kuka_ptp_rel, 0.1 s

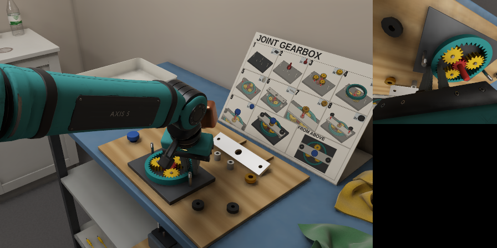R joints 4 -15 128 9 50 -26, 543 -7 43, 30 9 -95, -31 95 0, 13. Camera -35 -408 591, 70 50 -51, 58 -81 -1

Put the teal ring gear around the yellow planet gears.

PTP_REL {A1 -0.03, A2 0.01, A3 0.08, A4 0.00, A5 -0.09, A6 0.02}
GRIP(7.4)
